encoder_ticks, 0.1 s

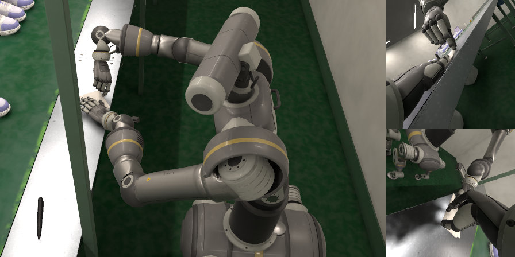R joints 61 53 -27 69 99 -97 -121, 615 -379 820, 27 16 -95, -46 89 2, 10, tips 14 23 105, 18 55 105, 5 36 58, -8 34 51, -18 33 47. L joints 75 -7 -89 69 -6 -39 64, 618 -286 761, 37 -27 -89, -60 66 -45, 25, tips 46 -87 62, 22 -121 81, 3 -129 86, -15 -122 82, -33 -104 71. Torso joints 169. Camera 360 800 1910, -6 -69 -73, -99 -2 11
2738,2653,1739,2833,3180,945,667,10,14,23,105,18,55,105,5,36,58,-8,34,51,-18,33,47,2900,1969,1031,2838,1975,1608,2776,25,46,-87,62,22,-121,81,3,-129,86,-15,-122,82,-33,-104,71,169

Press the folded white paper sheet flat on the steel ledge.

2741,2654,1739,2835,3181,941,671,11,15,22,105,18,55,105,5,37,58,-8,34,51,-18,33,48,2902,1969,1031,2839,1975,1606,2774,25,47,-87,63,22,-121,81,3,-128,86,-15,-121,82,-33,-104,71,168
